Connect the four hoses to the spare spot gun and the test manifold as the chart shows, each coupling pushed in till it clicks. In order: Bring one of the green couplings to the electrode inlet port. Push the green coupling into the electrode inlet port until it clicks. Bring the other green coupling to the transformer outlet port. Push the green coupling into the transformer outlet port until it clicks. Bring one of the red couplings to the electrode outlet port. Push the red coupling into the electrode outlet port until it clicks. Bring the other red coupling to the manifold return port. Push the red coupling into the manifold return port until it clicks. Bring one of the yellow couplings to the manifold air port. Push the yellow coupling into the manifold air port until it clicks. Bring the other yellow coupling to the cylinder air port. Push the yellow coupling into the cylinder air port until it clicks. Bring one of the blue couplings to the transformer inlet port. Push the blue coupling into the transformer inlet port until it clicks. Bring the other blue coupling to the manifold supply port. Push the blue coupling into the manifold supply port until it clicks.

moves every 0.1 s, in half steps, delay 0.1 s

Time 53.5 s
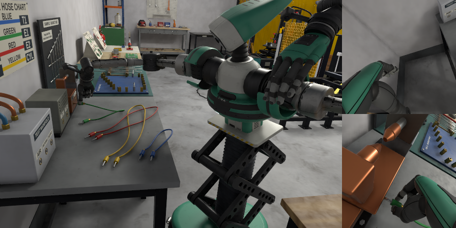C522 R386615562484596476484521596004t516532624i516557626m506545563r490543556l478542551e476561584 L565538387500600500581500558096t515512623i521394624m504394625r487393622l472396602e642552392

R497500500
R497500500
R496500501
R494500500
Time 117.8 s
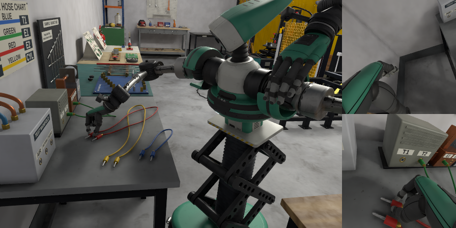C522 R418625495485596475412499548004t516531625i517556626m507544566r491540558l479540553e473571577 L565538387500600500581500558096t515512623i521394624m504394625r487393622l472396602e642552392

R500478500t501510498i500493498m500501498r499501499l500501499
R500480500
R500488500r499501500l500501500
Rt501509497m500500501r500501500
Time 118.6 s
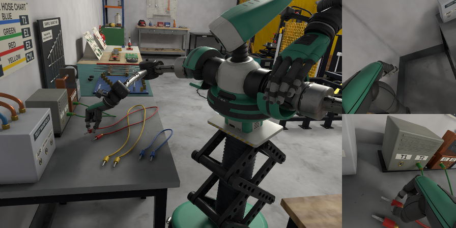C522 R418620495485596475412498548005t516532624i516558626m507545564r490542557l478541552e473570577 L565538387500600500581500558096t515512623i521394624m504394625r487393622l472396602e642552392

R501488507500504500500
R500472516499510499500
R501454528497516497500
R502446541496522496500
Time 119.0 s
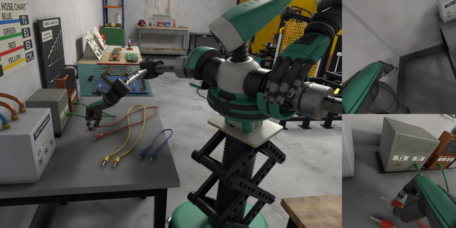C522 R418618496484596475413498549005t516532624i516558626m507545564r490542557l478541552e474569578 L565538387500600500581500558096t515512623i521394624m504394625r487393622l472396602e642552392

R497452551496524496500t502510498i502490497
R494468553499524496500t502511497i502488496m500500499
R491482556499524496500t501508498i501491497
R489488563496524496500
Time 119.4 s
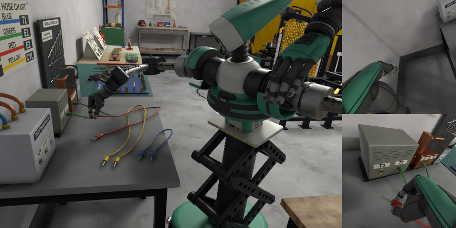C522 R418608507482595475424503564004t516532625i516557626m507545564r490542557l478541552e476566583 L565538387500600500581500558096t515512623i521394624m504394625r487393622l472396602e642552392

R489490569496524496500
R487490573497522497500m500500501
R486492574497522497500
R484494576499522496500
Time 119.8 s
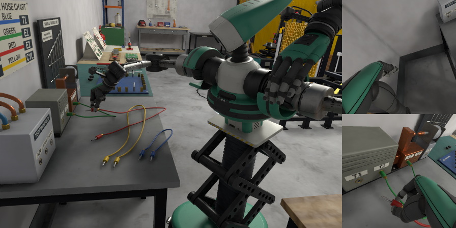C522 R415605522481595476436506577005t516531625i516557626m507545564r490542557l478541552e480562589 L565538387500600500581500558096t515512623i521394624m504394625r487393622l472396602e642552392

R483494577499524496500
R481494575497524497500
R481498575496522496500
R481500573496522496500
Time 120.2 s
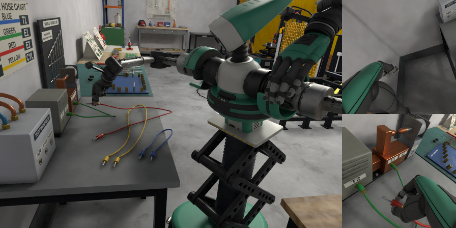C522 R411604538479595478451510587005t516531625i516557626m507545564r490542557l478541552e485559595 L565538387500600500581500558096t515512623i521394624m504394625r487393622l472396602e642552392

R480500574497522497500
R478502575499520499500
R477506579499518499500
R472510583497518497500
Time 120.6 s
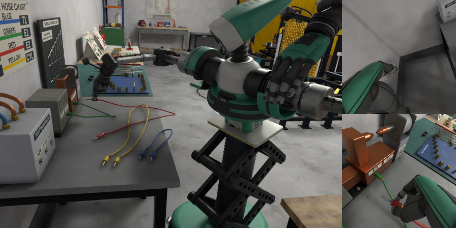C522 R407605554478595479465513593005t516531625i516557626m507545564r490542557l478541552e489556599 L565538387500600500581500558096t515512623i521394624m504394625r487393622l472396602e642552392

R471514582497518497500t501510497
R470518578497518497500
R469520565499518499500t502511497i502490496m500500499
R470520551499518499500t501512497i502488496
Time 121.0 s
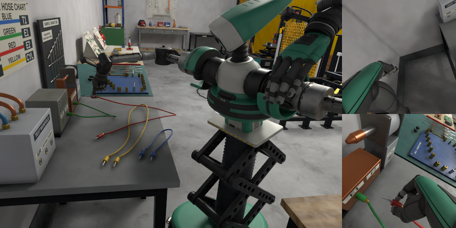C522 R400608572478595479479516596005t516532625i516557626m507545564r490542557l478541552e491555600 L565538387500600500581500558096t515512623i521394624m504394625r487393622l472396602e642552392

R470518532499516499500r500501499l500500499
R469518514499510499500m500500499
R469516501500506500500i502488496
R469514495t501511497i502489496
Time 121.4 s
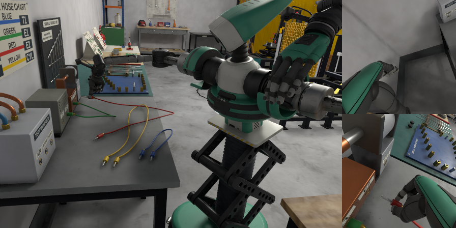C522 R393612580477595480489518598004t516532625i516557626m507545563r490543556l478541551e487558596 L565538387500600500581500558096t515512623i521394624m504394625r487393622l472396602e642552392

R479508494t501509497i501491497
Rt501509498
R499498501i501492498m500500501l500500501
Rr500499501
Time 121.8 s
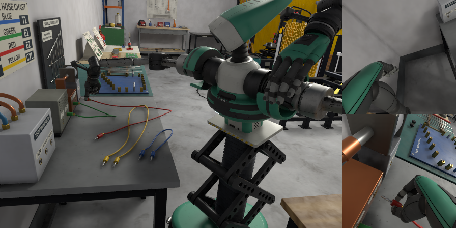C522 R389614579477595481491518598005t516531625i516557626m507545563r490543556l478541551e483561593 L565538387500600500581500558096t515512623i521394624m504394625r487393622l472396602e642552392

hold
hold
hold
hold
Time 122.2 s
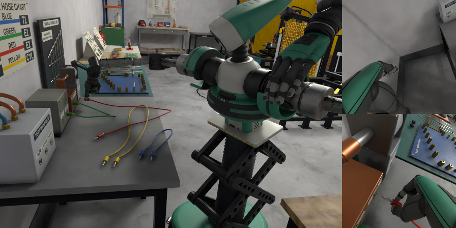C522 R389614579476595481491517598005t516532625i516558626m507545564r490542557l478541552e483561593 L565538387500600500581500558096t515512623i521394624m504394625r487393622l472396602e642552392

R497500500500494497500i502490496l501500500
R492500499502490493500
R487500501501490492500e487500485
R487502501501490492500
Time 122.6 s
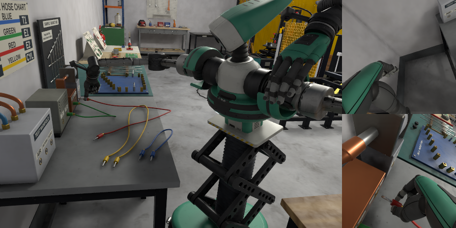C522 R388614579481596480487517598005t517531625i516557626m507545564r490542557l478541552e482562592 L565538387500600500581500558096t515512623i521394624m504394625r487393622l472396602e642552392

R489500502502490493500
R490500501502490493500
hold
hold
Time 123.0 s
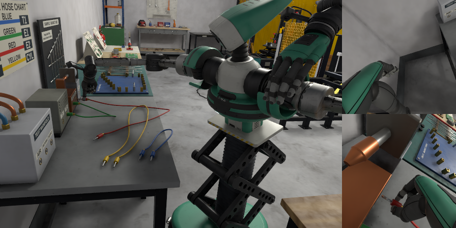C522 R385615579487597480481518597005t517531625i516557626m507545564r490542557l478541552e480562588 L565538387500600500581500558096t515512623i521394624m504394625r487393622l472396602e642552392

hold
hold
hold
R497498500500498497500
R496498501500498494500
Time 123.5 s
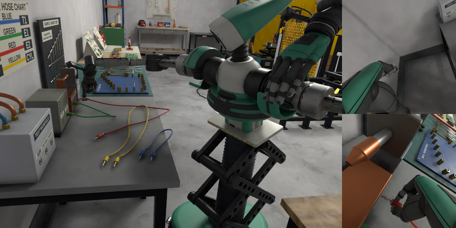C522 R386615579487597480481517597005t517531625i516557626m507545564r490542557l478541552e479562588 L565538387500600500581500558096t515512623i521394624m504394625r487393622l472396602e642552392

R496498501502500493500
R497498500
R496498498
R494498500
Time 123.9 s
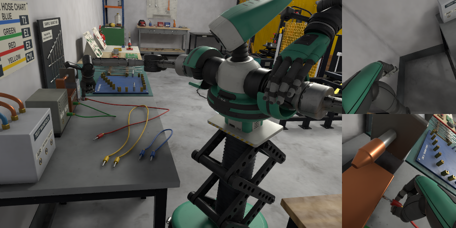C522 R385614579491598481481517597005t517531625i516557626m507545564r490542557l478541552e477563585 L565538387500600500581500558096t515512623i521394624m504394625r487393622l472396602e642552392

R494498500t500510497i501492498r500501499
R494500500
R494500500
R493500498
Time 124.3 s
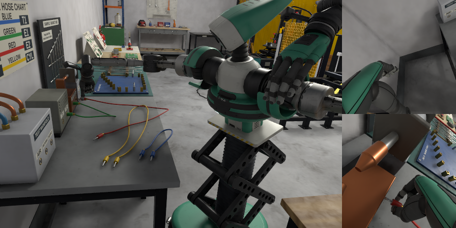C522 R383614579491598481481517597004t516532625i516558626m507545564r490543557l478541552e477563584 L565538387500600500581500558096t515512623i521394624m504394625r487393622l472396602e642552392

R493500501
R493500501
R494498500
R494498500
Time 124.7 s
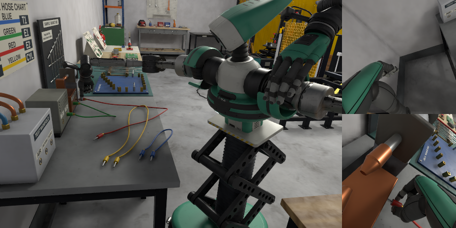C522 R382614579491598481481517597004t516532625i516558626m507545564r490543557l478541552e475564582 L565538387500600500581500558096t515512623i521394624m504394625r487393622l472396602e642552392

R494498500
R493500501t503511497i502489496m500500499
R492500499t503513496i502487495l500500499
Rt504515496i502486495
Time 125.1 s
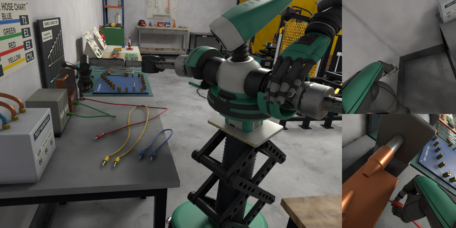C522 R381614579491598481481517597004t514531625i516557626m507545564r490543557l478541552e475564581 L565538387500600500581500558096t515512623i521394624m504394625r487393622l472396602e642552392

Rt505517495i502485495
Rt505519494i503484494
Rt505520493i503483493
R494500500t506520493
Rt506519494
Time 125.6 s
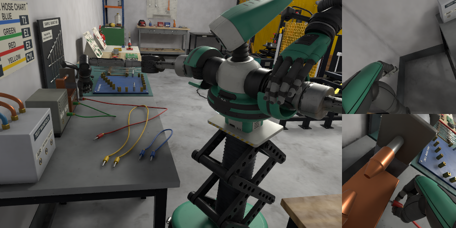C522 R381614579491598481481517597004t514532625i516556626m507545563r490543556l478541551e474564580 L565538387500600500581500558096t515512623i521394624m504394625r487393622l472396602e642552392

R500500500500500500500
hold
hold
hold
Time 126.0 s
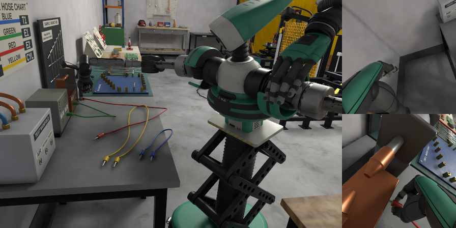C522 R381614579492598481481517597004t515531625i516556626m507545563r490543556l478541551e474564581 L565538387500600500581500558096t515512623i521394624m504394625r487393622l472396602e642552392

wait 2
Rt504515496i502488496
Rt501505499i500496499
Rt500499500i500501500
Rt500499500i500501500
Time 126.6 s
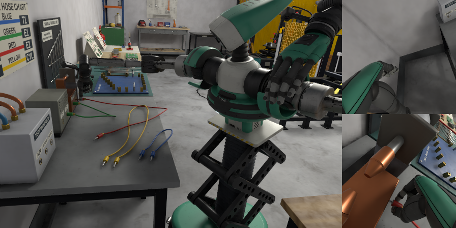C522 R381614579492598481481517597005t515530625i516557626m507545563r490543556l478541551e474564581 L565538387500600500581500558096t515512623i521394624m504394625r487393622l472396602e642552392

Rt501499500i500502500
Rt501498500i500502500
Rt501497500i500503500
Rt500497499
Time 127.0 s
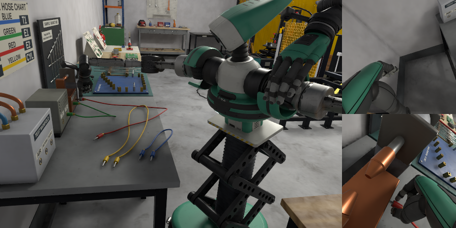C522 R381614579491598481481517597009t515528625i516559626m507545563r490543556l478541551e474564581 L565538387500600500581500558096t515512623i521394624m504394625r487393622l472396602e642552392

R500500500t500500499i499503500m500500502r500499501l500499501
Rt500503500i499503500m500500504r500500503l501498503
Rt500504500m500499504r500498506l501499505
Rm500497505r500499503l500499503
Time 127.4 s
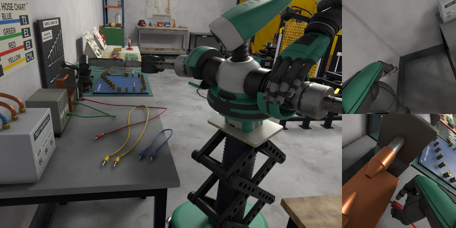C522 R381614579491598481481517597011t515528625i515563626m507545566r490543559l479540553e474564580 L565538387500600500581500558096t515512623i521394624m504394625r487393622l472396602e642552392

Rm499498504r500500502l500500502
Rt500502500m499499503r500500502l500500502
hold
Rt500502500m500501502l500500502
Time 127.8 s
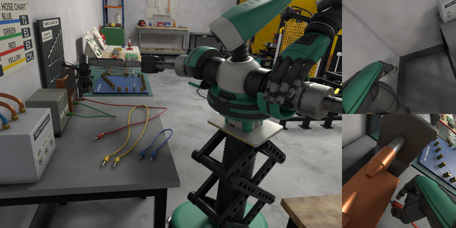C522 R381614579491598481481517597009t515529625i515564626m506542570r490541562l478539556e474564580 L565538387500600500581500558096t515512623i521394624m504394625r487393622l472396602e642552392

R504500502498502507500t499503499r500499501
R507502502499504514500r500499501
R512502505499506523500m500501501r500499501
R517504504497506527500
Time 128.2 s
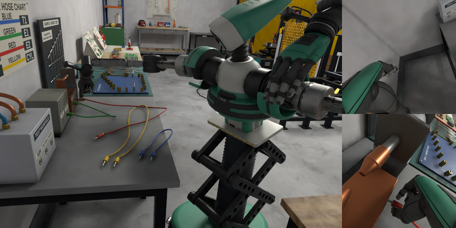C522 R381615579484597481481516597008t515530624i515564626m506543572r490540564l478539558e476564584 L565538387500600500581500558096t515512623i521394624m504394625r487393622l472396602e642552392

R520504504497506530500
R518506503497506530500
R515506502495506528500
R514504501496506525500
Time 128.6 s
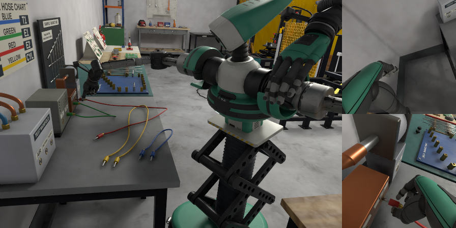C522 R384615579462590480483514597009t515530624i515564626m506544573r490540564l478539558e485560595 L565538387500600500581500558096t515512623i521394624m504394625r487393622l472396602e642552392

R513502502497506518500t500503500
R510502502498504513500
hold
R503500500500500503500
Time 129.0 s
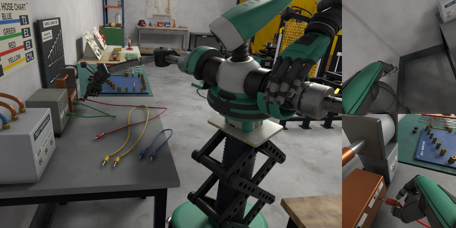C522 R386616580450584480484514598008t515530625i515564626m506544573r490540564l478539558e490557599 L565538387500600500581500558096t515512623i521394624m504394625r487393622l472396602e642552392

hold
Ri501493500m500500502r500500502l501500502
R499500501t500501500
Ri501492500l500500501
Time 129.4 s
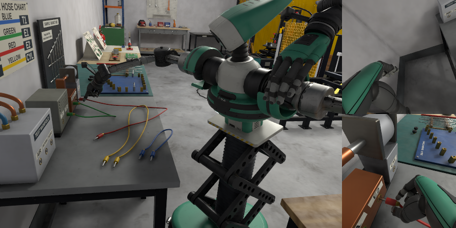C522 R386616580450584480484514598006t515531625i516560626m506544574r490540565l479539559e490556600 L565538387500600500581500558096t515512623i521394624m504394625r487393622l472396602e642552392

Rt500502499i501494499
Rt500510498i501492497m500500499r500500499l500500499
Rt501517495i502487494m500500497r500500497l500500497
Rt502521493i503483493l501500497
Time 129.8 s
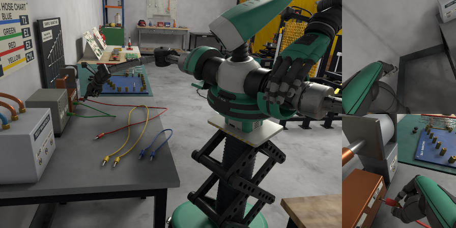C522 R386616580450584480484514598005t515530625i516556626m506544574r490540566l479539559e490556599 L565538387500600500581500558096t515512623i521394624m504394625r487393622l472396602e642552392

Rm500500497r500500497
Rt503519494m500500497r500500497l501501498
Rt503518494m500500497l500500498
Rm500500497r500500497l500500498
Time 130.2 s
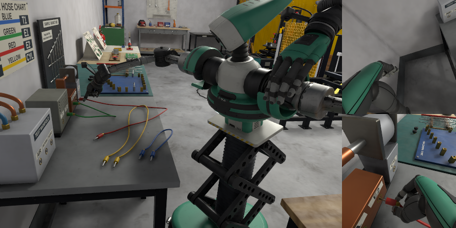C522 R386616580450584480484514598003t514532624i516556626m506544569r491540561l479540555e490556599 L565538387500600500581500558096t515512623i521394624m504394625r487393622l472396602e642552392

Rm500500497l500500498
Rm500500497r499500497l500501498
hold
Rm500500497r500501498l500501498
R494498500t504523492i504479491
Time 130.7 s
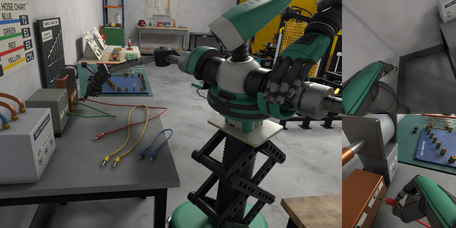C522 R386616580450584480484514598003t514532624i516556626m507544566r490540558l479541553e490556599 L565538387500600500581500558096t515512623i521394624m504394625r487393622l472396602e642552392

R489498499t504524491i504478490m500501498r500501499l500501499
R485498498r499501499
R482498495m500501499
R482498495
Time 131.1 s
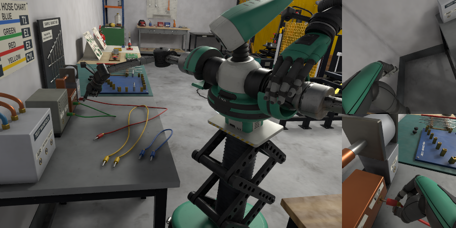C522 R385616580450584480484514598003t512533624i516556626m507545563r490541557l478542551e489557599 L565538387500600500582500558096t515512623i521394624m504394625r487393622l472396602e642552392

R483500496t508523492r500502499
R485498498
R485498498
R485500498t511523492
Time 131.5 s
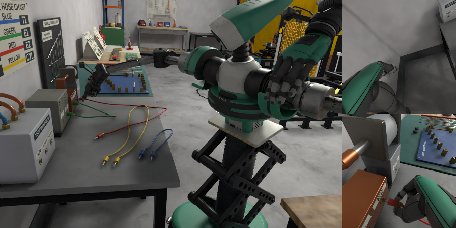C522 R383615579450584480484514598002t510533624i517555625m507545563r490543556l478542551e488558598 L566538387500600500582500558096t515512623i521394624m504394625r487393622l472396602e642552392

R486500499
R486498499
R486498499t512523491i503481491
R483498499
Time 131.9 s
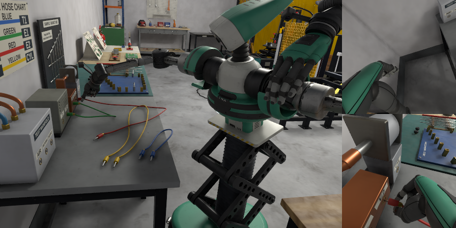C522 R383616579450585480484514598002t511533624i517554625m507545563r490543556l478542551e488559597 L566538387500600500581500558096t515512623i521394624m504394625r487393622l472396602e642552392

hold
R486498499i503483492
R487496498
R486496499
